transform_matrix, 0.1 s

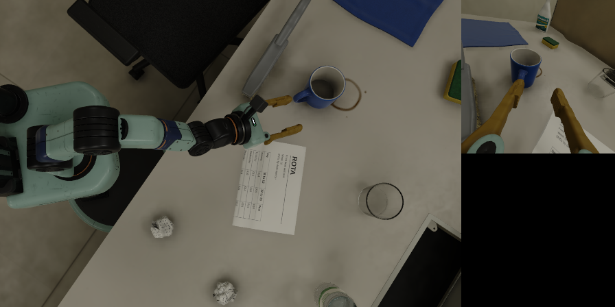R 549 -11 101, 89 12 -43, 14 -99 0, 50. Camera 397 -168 1000, 1 11 -99, 98 -19 -1
matrix: 0.429 0.139 0.892 0.549 0.062 -0.990 0.125 -0.011 0.901 0.002 -0.434 0.101; gripper: 0.050

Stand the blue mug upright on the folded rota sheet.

matrix: 0.452 0.199 0.869 0.551 0.092 -0.980 0.176 0.016 0.887 0.001 -0.462 0.100; gripper: 0.083
